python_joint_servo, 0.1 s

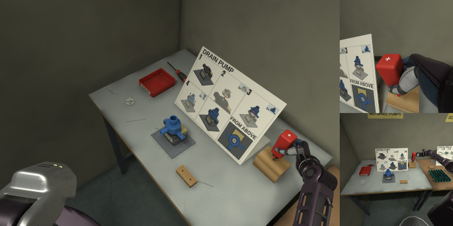R joints 62 46 -49 61 92 -43 35, 682 -266 166, 25 76 -60, 94 -35 -5, 37, tips 8 13 104, 18 62 106, 2 63 106, -12 64 102, -24 84 88. Torso joints 680. Base. Camera 82 -195 891, 54 35 -77, 55 -84 0
arm.servo_j([1.077, 0.810, -0.849, 1.059, 1.599, -0.746, 0.610])
arm.gripper.move(0.037)
arm.move_thumb(0.008, 0.013, 0.104)
arm.move_index(0.018, 0.062, 0.106)
arm.move_middle(0.002, 0.063, 0.106)
arm.move_ring(-0.012, 0.064, 0.102)
arm.move_little(-0.024, 0.084, 0.088)
torso.move(0.680)
base.move(0.000, 0.000, 0.000)

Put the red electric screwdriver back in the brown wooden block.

arm.servo_j([1.071, 0.807, -0.847, 1.053, 1.601, -0.743, 0.603])
arm.gripper.move(0.021)
arm.move_thumb(0.010, 0.037, 0.099)
arm.move_index(0.018, 0.055, 0.105)
arm.move_middle(0.003, 0.050, 0.102)
arm.move_ring(-0.011, 0.060, 0.101)
